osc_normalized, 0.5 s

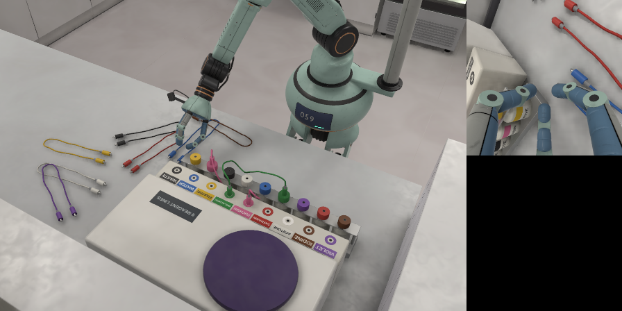R 546 -252 73, 75 -2 -66, -66 -3 -75, 24, tips 0 -20 147, 17 10 146, -17 10 147. Base. Camera 1360 392 1027, -62 -35 -70, -50 86 1

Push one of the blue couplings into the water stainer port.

[0.025, -0.008, -0.198, 0.042, 0.030, -0.060, 0.66, 0.000, 0.000, 0.000, 0.000, 0.000, 0.000, 0.000, 0.000, 0.000, 0.000, 0.000, 0.000]
